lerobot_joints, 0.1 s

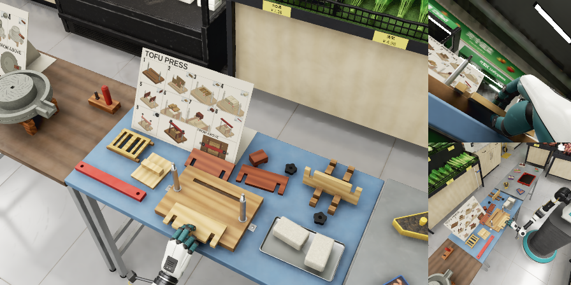R joints 2 12 56 -106 -85 128, 386 -467 31, 24 -94 -26, 6 -25 96, 12, tips 15 34 124, 24 60 126, 6 61 125, -10 40 66, -21 39 60. Torso joints 357. Base. Camera -168 -71 1228, 47 -44 -76, -72 -69 -4
{"j1.pos": 2.1, "j2.pos": 11.8, "j3.pos": 56.3, "j4.pos": -106.1, "j5.pos": -84.8, "j6.pos": 128.3, "grip.pos": 12, "thumb_x.pos": 15.0, "thumb_y.pos": 33.6, "thumb_z.pos": 124.2, "index_x.pos": 24.1, "index_y.pos": 60.1, "index_z.pos": 125.7, "middle_x.pos": 5.9, "middle_y.pos": 61.1, "middle_z.pos": 125.0, "ring_x.pos": -9.5, "ring_y.pos": 39.9, "ring_z.pos": 65.8, "little_x.pos": -21.2, "little_y.pos": 38.7, "little_z.pos": 59.7, "t1.pos": 356.9, "forward.pos": 0.0, "left.pos": 0.0, "turn_left.pos": 0.0}

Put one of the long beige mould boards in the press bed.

{"j1.pos": 2.1, "j2.pos": 11.8, "j3.pos": 56.3, "j4.pos": -106.1, "j5.pos": -84.8, "j6.pos": 128.3, "grip.pos": 9, "thumb_x.pos": 15.0, "thumb_y.pos": 32.6, "thumb_z.pos": 124.3, "index_x.pos": 24.1, "index_y.pos": 59.4, "index_z.pos": 125.6, "middle_x.pos": 5.9, "middle_y.pos": 56.6, "middle_z.pos": 125.0, "ring_x.pos": -9.6, "ring_y.pos": 39.9, "ring_z.pos": 65.8, "little_x.pos": -21.0, "little_y.pos": 38.7, "little_z.pos": 59.8, "t1.pos": 356.9, "forward.pos": 0.0, "left.pos": 0.0, "turn_left.pos": 0.0}
